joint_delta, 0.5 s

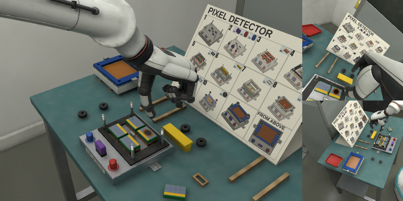R joints 16 -5 121 -15 32 3, 576 -132 128, 1 1 -100, 93 -36 1, 37, tips 21 25 177, 22 106 178, 9 62 106, -14 57 94, -30 56 85. Torso joints 434. Base. Camera 68 -517 611, 61 52 -59, 64 -77 -2

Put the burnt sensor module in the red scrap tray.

R422499499196621928489t500505500i500494500m501500500r500500500l500500500 B500500500
